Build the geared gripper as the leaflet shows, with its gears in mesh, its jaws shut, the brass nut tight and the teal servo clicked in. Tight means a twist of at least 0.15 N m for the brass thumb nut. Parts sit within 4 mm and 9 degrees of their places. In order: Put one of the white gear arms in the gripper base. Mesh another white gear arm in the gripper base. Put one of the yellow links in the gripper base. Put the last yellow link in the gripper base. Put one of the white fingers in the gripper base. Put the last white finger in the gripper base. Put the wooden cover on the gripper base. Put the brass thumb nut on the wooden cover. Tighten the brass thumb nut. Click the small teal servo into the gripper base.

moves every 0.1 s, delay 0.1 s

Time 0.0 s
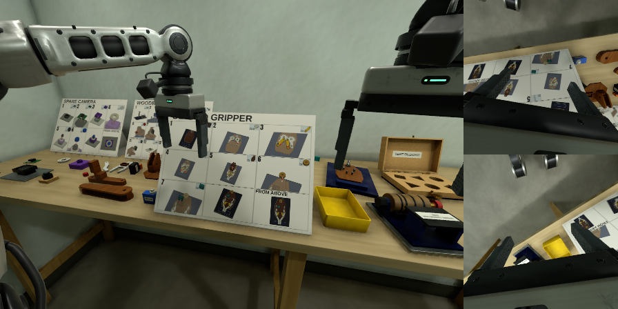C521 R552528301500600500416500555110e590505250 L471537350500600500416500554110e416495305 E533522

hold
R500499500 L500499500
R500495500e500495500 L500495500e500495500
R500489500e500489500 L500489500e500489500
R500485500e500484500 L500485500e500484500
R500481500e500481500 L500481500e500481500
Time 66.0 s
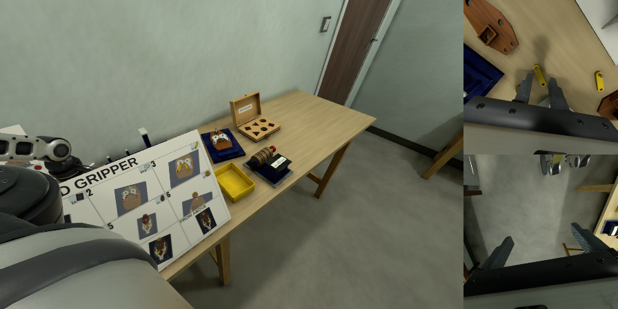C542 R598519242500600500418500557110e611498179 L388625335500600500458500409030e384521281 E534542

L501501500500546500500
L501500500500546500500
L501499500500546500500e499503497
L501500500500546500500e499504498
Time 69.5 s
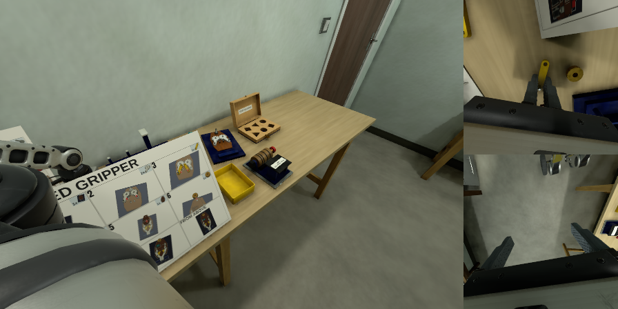C542 R598520242500600500418500557110e611498179 L389633336500600500477500597012e385527285 E534542

L500470500
L500465500
L499461500
L499460500e497493480
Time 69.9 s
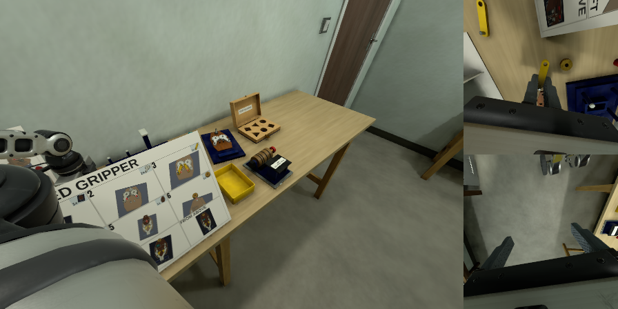C542 R598520242500600500418500557110e611498179 L389619336499600500477499597012e383523278 E534542

L500465500
L500474501
L500486500
hold
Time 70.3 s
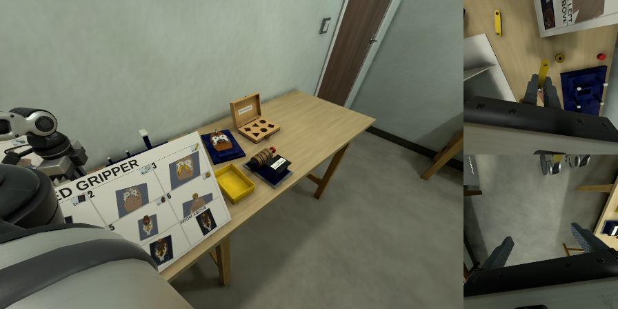C542 R598521242500600500418500557110e611499179 L389606336499600500477499597012e382521271 E534542

hold
hold
L500497501500520500500
L500493500500540500500
L500493499500547500500e500502495
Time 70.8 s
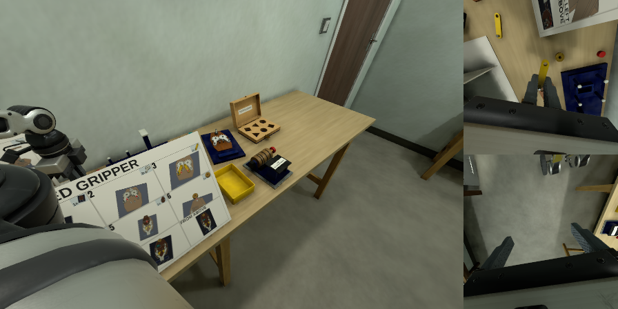C542 R598521242500600500418500557110e611499179 L389605336499600500489500599012e382520271 E534542

L500494499500547500500e499504495
L500494500500547500500
L500494500500546500500
L500490500500542500500
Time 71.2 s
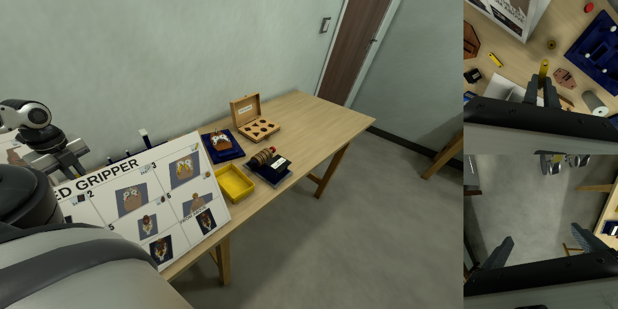C542 R598520242500600500418500557110e611498179 L389602336500600500556500583012e382521269 E534542

L501485500500534500500
L500489500500520500500
L500496500
hold
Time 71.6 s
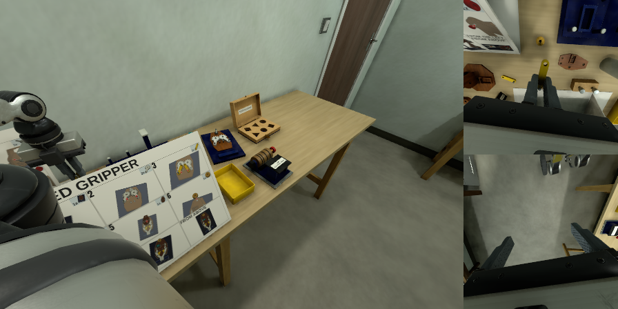C542 R598521242500600500418500557110e611499179 L389597336500600501589500546012e382520268 E534542

hold
B501500499
B506500491
B514500475
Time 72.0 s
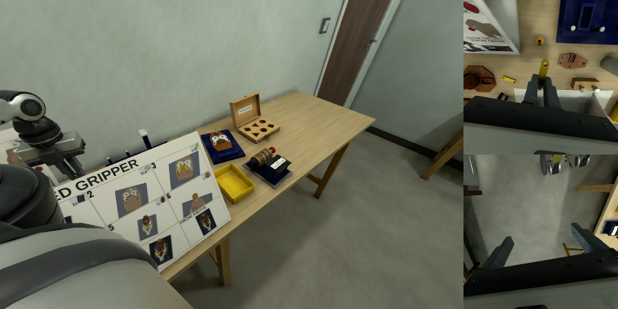C541 R598521242500600500418500557110e611499179 L389597336500600501589500545012e382520267 E534542

L501500501499501500500 B524499459
R502501501 L502500502 B532498446
R502501500 L502500502 B537498437
B539498434
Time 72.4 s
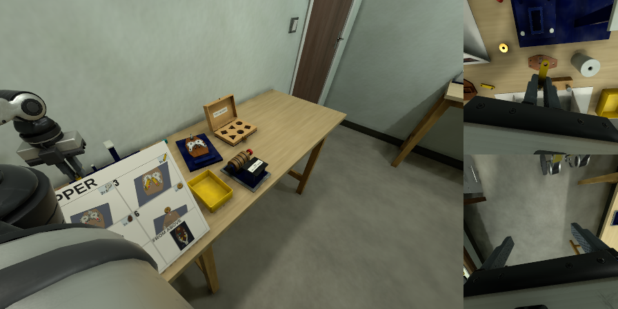C542 R598521242500600500418500557110e611499180 L389597336500600500590500545012e380520263 E534542

L500500500 B538498436
B534498442
B527498453
B518499469
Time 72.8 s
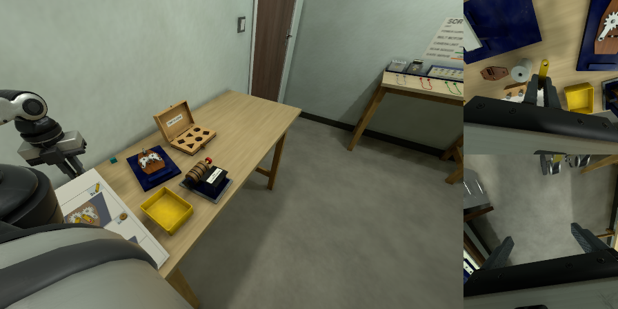C542 R598521241500600500418500557110e611499179 L389597336500600500589500545012e380520265 E534542

B508500485
R498499499 L498500498 B501500489
R498499500 B499500477
R500500500 B499500462
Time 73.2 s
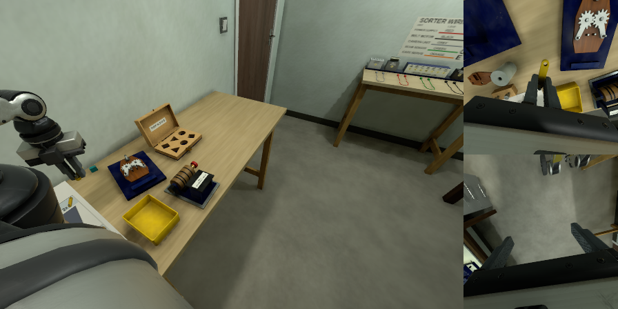C542 R598521242500600500418500557110e612499180 L389597336500600500589500545012e382520267 E534542

B500500458
L501500501 B501500467
B501500485
L499500499
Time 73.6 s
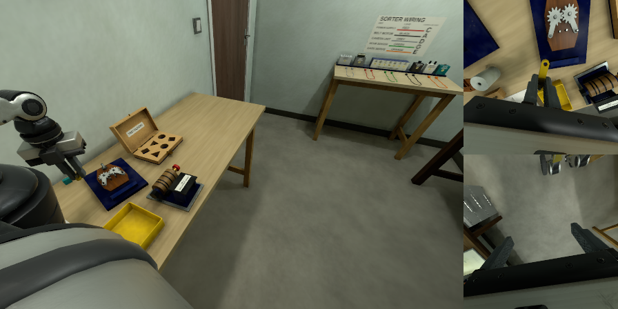C542 R598521242500600500418500557110e611499180 L389597336500600500589500545012e381520267 E534542

L498500499
hold
hold
hold
L500500516
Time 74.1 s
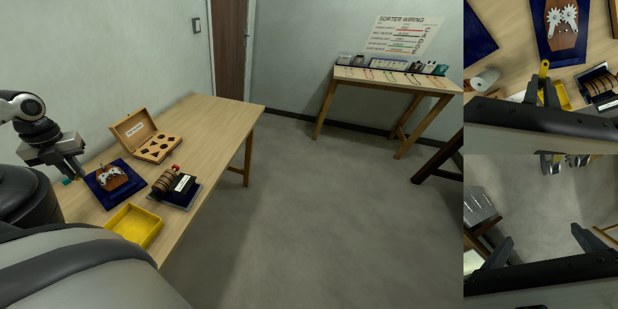C542 R598521242500600500418500557110e611499179 L389597336500600500589500545012e382520268 E534542

L500503532
L501518537
L501533533
L501540520
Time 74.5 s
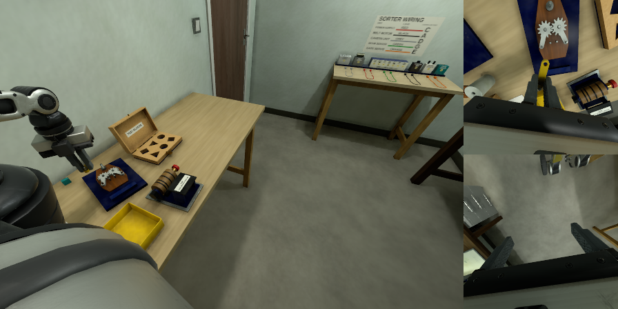C542 R598521242500600500418500557110e611499179 L389600347501600499589500545012e383523279 E534542

L501541507
L500534501501499500500
L500524500
L500512499
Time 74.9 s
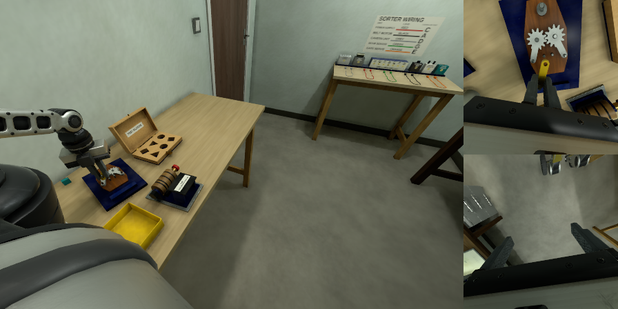C542 R598521242500600500418500557110e611499179 L389617352500600500589500545012e386526290 E534542

L500504499
hold
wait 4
L500499499
hold
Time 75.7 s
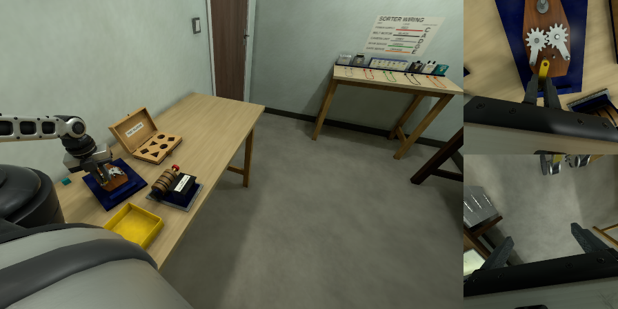C542 R598521242500600500418500557110e611499179 L389620352500600500589499545012e386527291 E534542

L500500500
hold
hold
L499508501
L499515502
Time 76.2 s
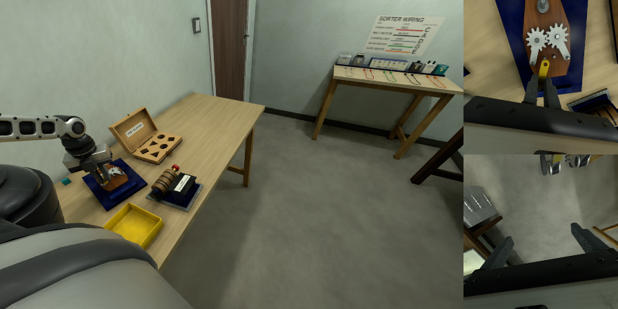C542 R598521242500600500418500557110e611499179 L389620352501600500589499546012e386527291 E534542

L499513502
L500507501
L499503500
L499502499
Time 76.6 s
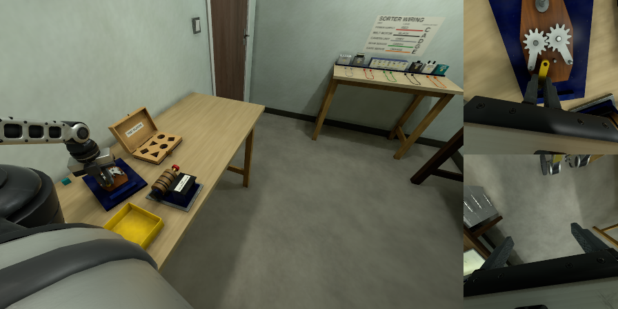C542 R598521242500600500418500557110e611499179 L389625353501600500589499545012e388528294 E534542

L500502499
L501501499500501500500
L501502500
L500502500500500500500
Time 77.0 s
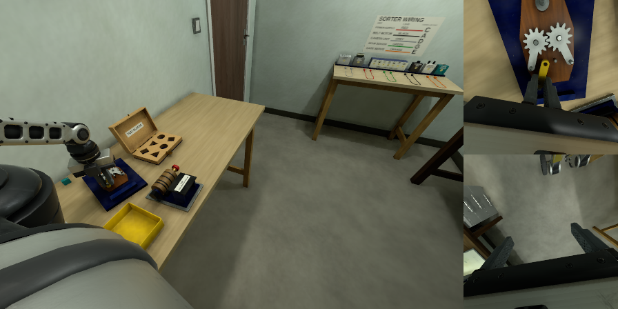C542 R598521242500600500418500557110e611499179 L389626352501600500589499545012e388528294 E534542

hold
L499500500
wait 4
L499500501
hold
hold
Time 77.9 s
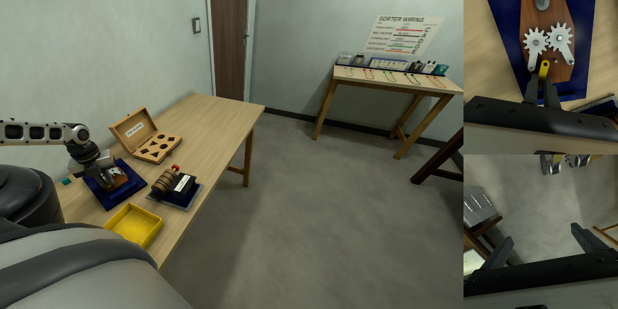C542 R598521242500600500418500557110e611499179 L389626352501600500589499545012e388528294 E534542

L499503501
L499505501
L499506501
L499506501500499500514
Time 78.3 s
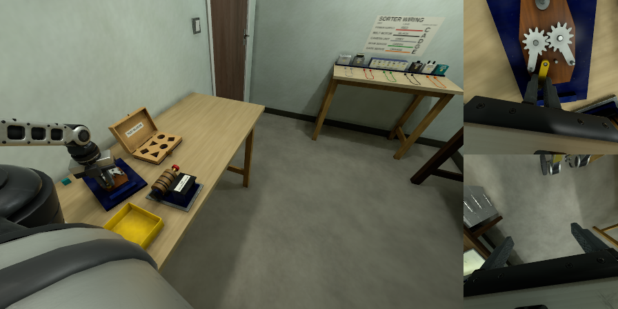C542 R598521242500600500418500557110e611499179 L389627352501600500589499545012e388529295 E534542

L499504501500499500506
hold
hold
hold
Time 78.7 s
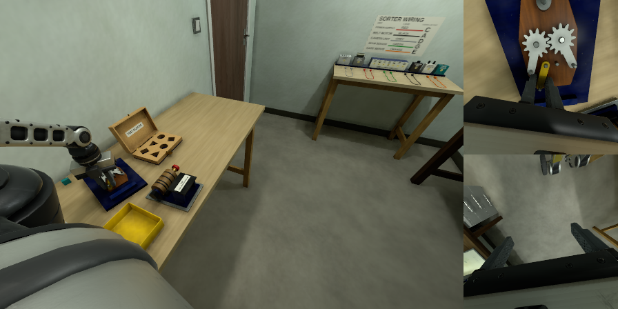C542 R598521242500600500418500557110e611499179 L388629353501600500589499546018e389529296 E534542

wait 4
L501501499
hold
L500500500
hold
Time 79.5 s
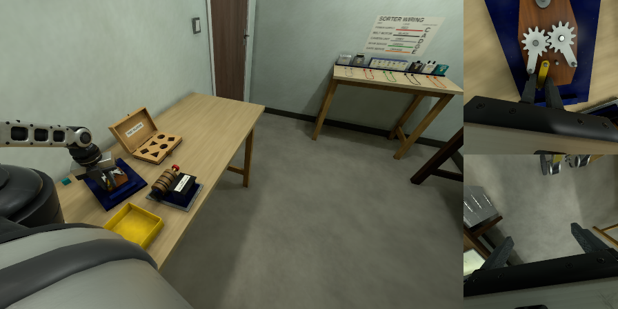C542 R598521242500600500418500557110e611499179 L389629352501600500589499546018e389529296 E534542

hold
L500484500500498500500
L500468500500492500500
L500459499500476500500e491493479
L501458499500460500512e493494480
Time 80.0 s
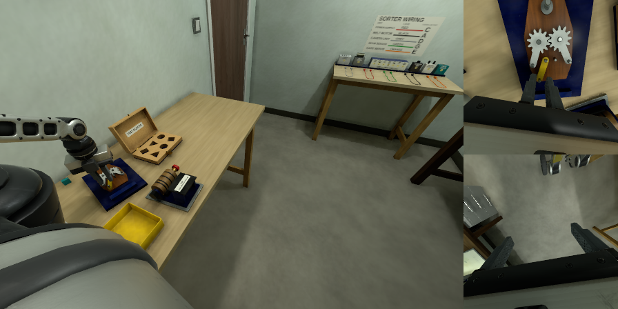C542 R598521242500600500418500557110e611499179 L389620352500600500584499554018e387527292 E534542

L503461498500452500500e495492484
L504465494499450500500e496492484
L508469489500450500500e496491483
L514474481499452500500e496490480
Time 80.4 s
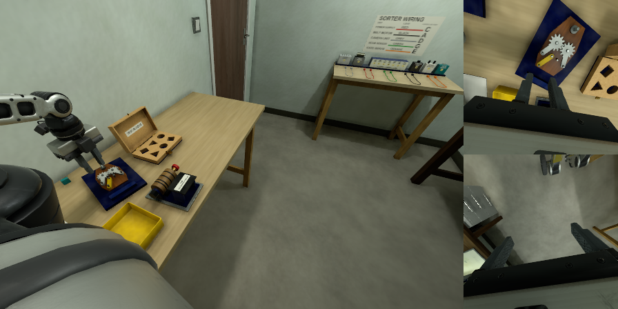C542 R598520242500600500418500557110e611498179 L390602350500600501527499596030e384523284 E534542

L522483472499458499500e496489476
L525494467500466499500
L517499478500481500500
L506500492499494500500
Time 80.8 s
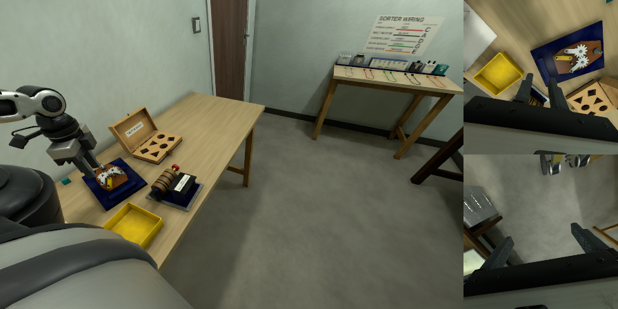C542 R598520242500600500418500557110e611498179 L399596339499600501471499596030e383519273 E534542

hold
hold
B499500501
B494500506
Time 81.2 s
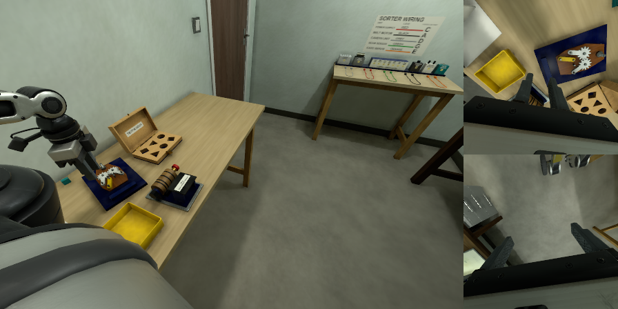C542 R598520242500600500418500557110e611498179 L400596338500600500469500595030e383518272 E534542

B483500517
B470499529
L498500497 B459498539
R498499499 L498500497 B450498548
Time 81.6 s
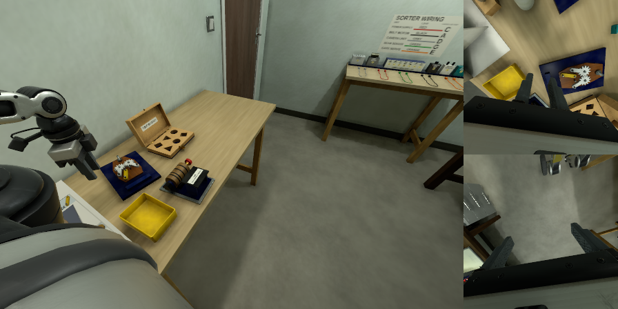C542 R598520242500600500418500557110e611498179 L400596338499600500469500595030e384518275 E534542

B444498555
L499500500500499500500 B439497560
B436496562
L500499499 B437496562
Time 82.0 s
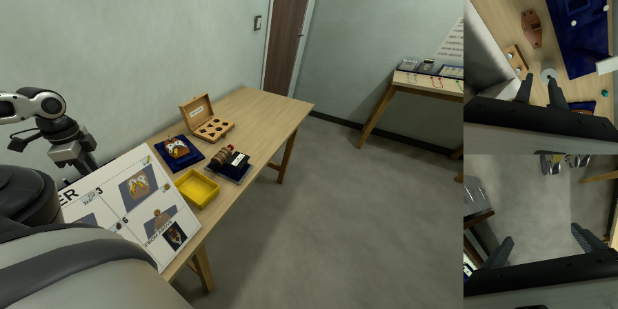C542 R598520242500600500418500557110e612498179 L400596338500600500469500595030e386518277 E534542

B440497559
B445497554
B452498546
B462498538
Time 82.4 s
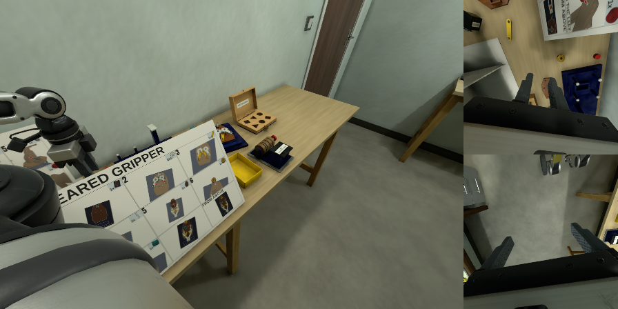C542 R598520242500600500418500557110e612498180 L400596338500600500468500595030e385518276 E534542

L502500501500500500500 B473499527
R502501501 L502500502 B484500516
L502500502
hold
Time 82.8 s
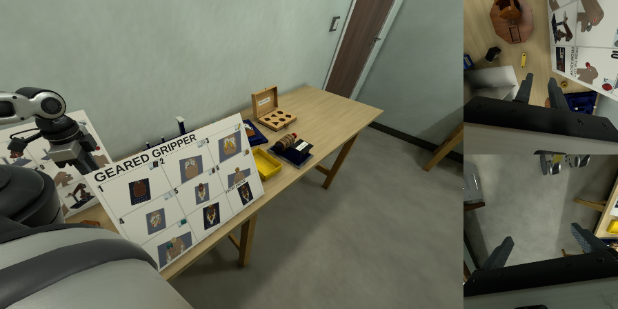C541 R598520242500600500418500557110e611498179 L400596338500600500468500595030e383518272 E534542

hold
hold
hold
hold
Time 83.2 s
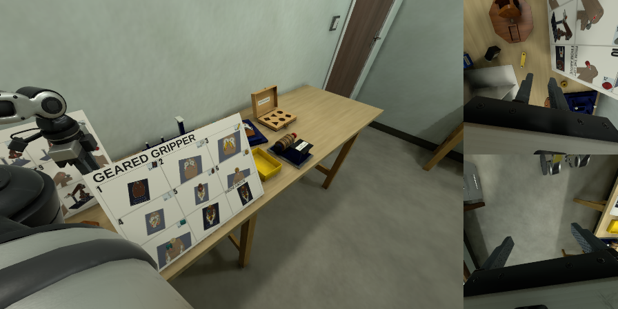C542 R598520242500600500418500557110e611498179 L400596338500600500468500595030e383518272 E534542

hold
L511501489
L522505477
L525520473500501500500
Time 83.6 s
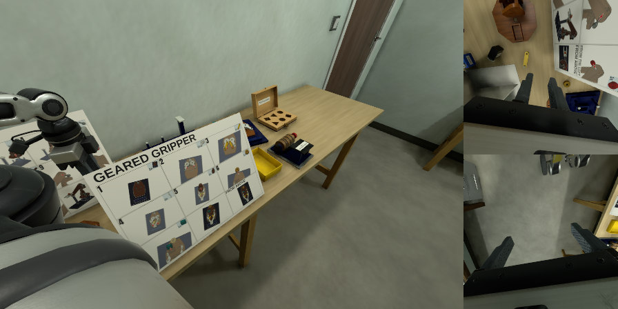C542 R598520242500600500418500557110e611498179 L403597334500600500469500595030e383517271 E534542

L523538476
L515548485500501500500e500508515
L506550494e501513522
L501543499
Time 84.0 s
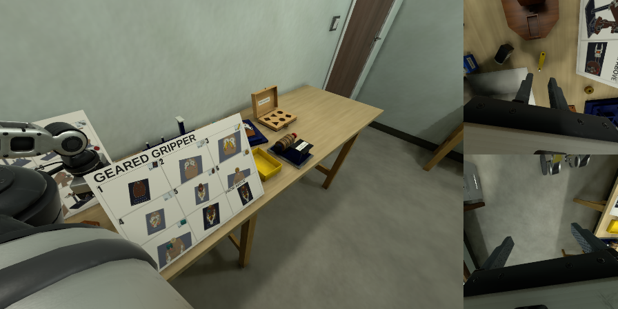C542 R598520242500600500418500557110e611498179 L411614326499600500470500595030e383518272 E534542

L500533500
L500518500
hold
L500500500
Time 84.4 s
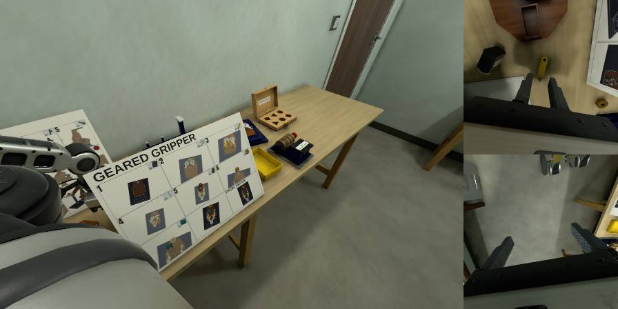C542 R598520242500600500418500557110e611498179 L411625326500600500470500595030e384521281 E534542

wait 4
L500500501
hold
hold
hold
L500511500
L500521499
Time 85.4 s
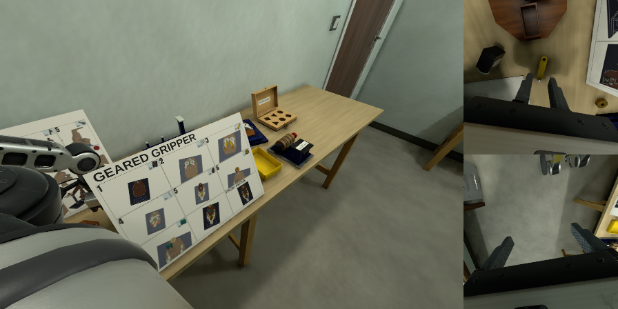C542 R598520242500600500418500557110e611498179 L411625326499600500470500595030e384521281 E534542

L500518500
L500510500
L500505499
hold
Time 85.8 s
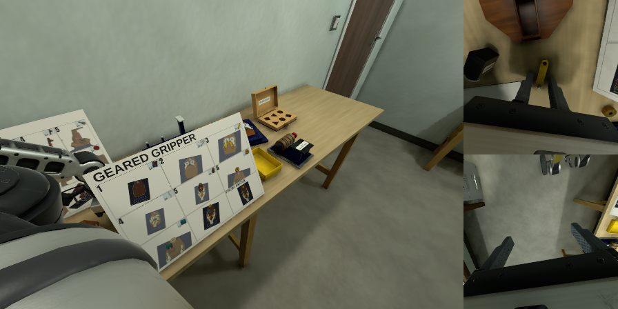C542 R598520242500600500418500557110e611498179 L411632326499600500470500595030e385524286 E534542

hold
L501499501500501500470
hold
L500500500
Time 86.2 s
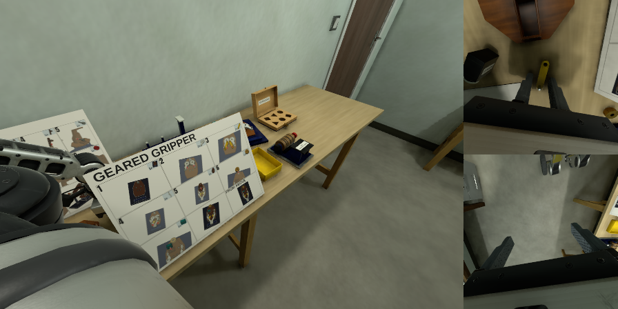C542 R598520242500600500418500557110e611498179 L411633326499600500470500595022e385524286 E534542

hold
hold
hold
L500491500
L500481500
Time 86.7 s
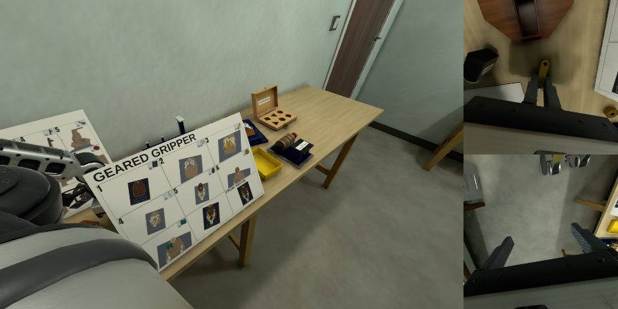C542 R598520242500600500418500557110e611498179 L411632326499600500471500596012e385524286 E534542

L500471500e495493479
L500464500e494492474
L500460500
L500459499
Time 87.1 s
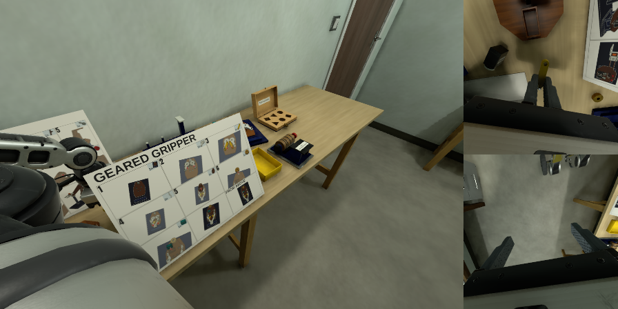C542 R598521242500600500418500557110e611499179 L411619326499600500471499596012e383521278 E534542

L500465499
L500473500
L500485500
hold
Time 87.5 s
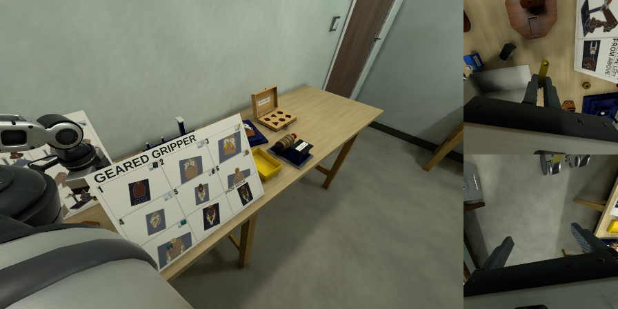C542 R598521242500600500418500557110e611499179 L411605326499600500471499596012e382517270 E534542

hold
hold
hold
L499489502500508500500
L497478507500518500500e500500493
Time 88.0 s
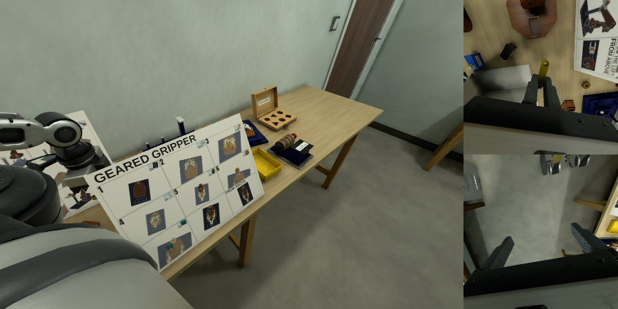C542 R598521242500600500418500557110e611499179 L411604326499600500472500596012e383517269 E534542

L493479518500528500500e500504502
L488487530500534500500e500508516
L485494537500531500500
L485498537500523500500
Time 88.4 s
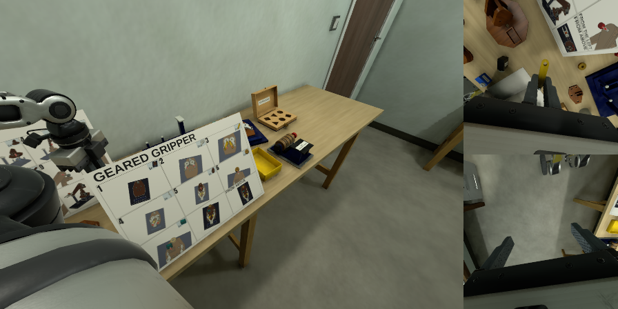C542 R598520242500600500418500557110e611498179 L407596336500600500515500599012e383518271 E534542

L491499523500513500500
L497500508
hold
hold
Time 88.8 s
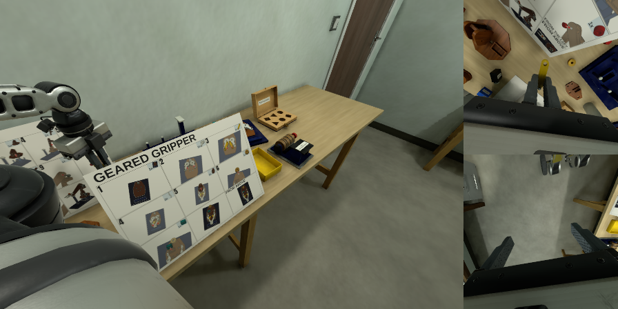C542 R598520242500600500418500557110e611498179 L404596344500600500531500595012e383520278 E534542

hold
hold
B503500497
B512500489
B523500478
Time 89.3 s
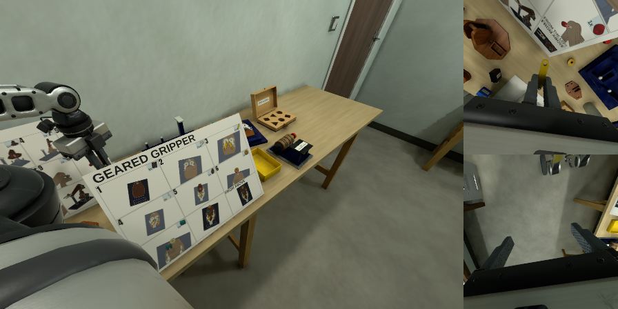C541 R598520242500600500418500557110e611498179 L404596344500600500531500595012e383520278 E534542

R502501502 L503500502 B535499467
B545498457
B554497449
L501500501 B559497443
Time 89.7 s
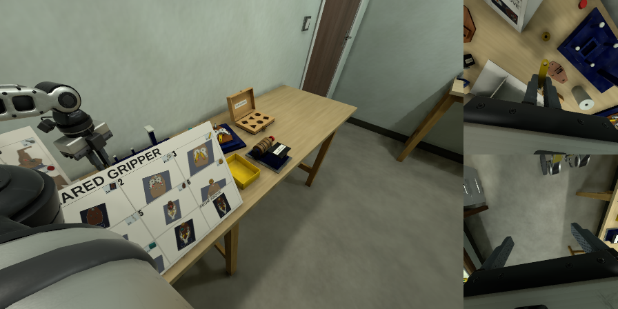C541 R598520242500600500418500557110e610498179 L404596344500600500531500595012e381520274 E534542

R501501500 B563497440
B563497439
B562496441
B558496444
